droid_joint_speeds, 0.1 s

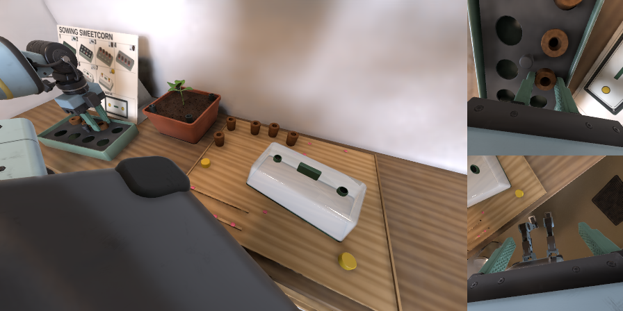R joints 137 32 -59 120 -57 115 -81, 339 -137 271, 0 0 -100, 0 -100 0, 110. L joints 107 121 -82 94 -83 84 -86, 198 716 53, 0 0 -100, 86 51 0, 35. Torso joints 331. Base. Head 46 48. Camera 194 57 410, 47 48 -74, 72 -70 0

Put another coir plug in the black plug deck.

[0.00, 0.00, 0.00, 0.00, 0.00, 0.00, 0.00, 0.00, 0.00, 0.00, 0.00, 0.00, 0.00, 0.00, 0.00, 0.55, 0.000, 0.000, 0.000, 0.00, 0.00, 0.00]
